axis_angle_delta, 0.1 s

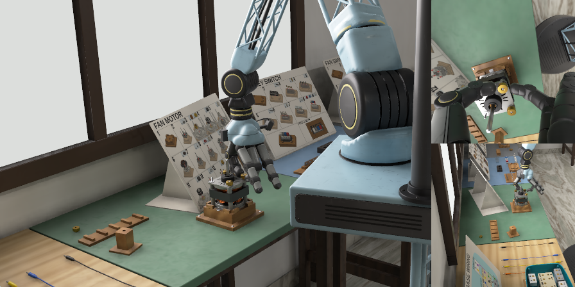R 488 -289 918, 0 0 -100, -80 60 0, 25, tips 0 -25 158, 30 122 160, 0 23 160, -30 124 157. Base. Camera -184 1257 1524, 42 -86 -29, -90 -42 -6

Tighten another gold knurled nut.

position: 0.0 0.0 0.0; rotation: 0.05 -0.16 -0.99 0.3; gripper: 2.6; thumb: 0.0 0.0 0.1; index: 0.0 0.5 -0.4; middle: 0.0 0.0 0.0; ring: 0.0 0.0 0.0
base: 0.0 0.0 0.0
